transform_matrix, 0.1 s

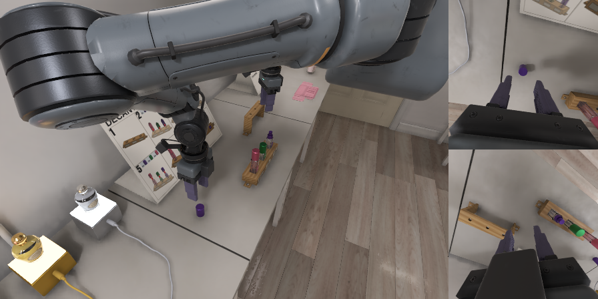R 295 -207 958, 0 0 -100, -66 75 1, 42. L 323 246 913, 0 0 -100, 1 -100 0, 46. Camera 46 624 1440, 35 -68 -64, -89 -46 0
right matrix: -0.753 -0.658 -0.003 0.295 -0.658 0.753 0.004 -0.207 -0.001 0.005 -1.000 0.958; gripper: 0.042
left matrix: 1.000 0.006 0.000 0.323 0.006 -1.000 -0.004 0.246 0.000 0.004 -1.000 0.913; gripper: 0.046

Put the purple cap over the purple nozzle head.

right matrix: -0.791 -0.612 0.001 0.308 -0.612 0.791 -0.004 -0.247 0.002 -0.003 -1.000 0.958
left matrix: 1.000 0.006 0.000 0.323 0.006 -1.000 -0.003 0.246 0.000 0.003 -1.000 0.913
